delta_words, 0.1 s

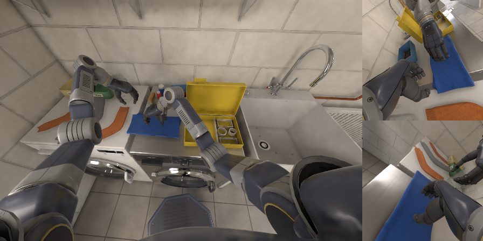R -147 539 405, -1 100 2, -99 -2 13, 63, tips 15 8 124, 21 86 125, 4 86 125, -13 86 122, -28 90 109. L -285 463 494, 1 100 0, -98 1 -20, 36, tips 15 -21 124, 21 -72 125, 4 -72 125, -12 -73 122, -28 -75 109. Base. Head -9 52. Camera 596, 0 79 62, 100 0 0

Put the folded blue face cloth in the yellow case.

R left 10 down 7 away 6 tipnear 1 ccw 4 tipright 1t500499500r500500500l500500500 L up 1 tipaway 0 close 1t500500499i500500500m500500500r500500500l499501501 B500500500
